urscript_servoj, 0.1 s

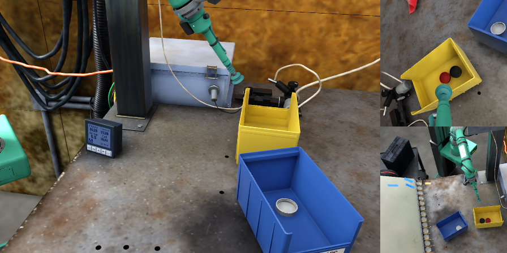R joints 42 19 11 68 -152 -57 39, 656 -463 1126, 52 -24 -82, -83 -38 -41, 40. Torso joints 504. Camera 90 -1052 1473, 50 70 -51, 82 -58 1
servoj([0.7279, 0.3384, 0.1940, 1.1817, -2.6541, -0.9935, 0.6791])
rq_move(0)
set_torso([0.504])

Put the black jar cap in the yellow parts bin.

halt
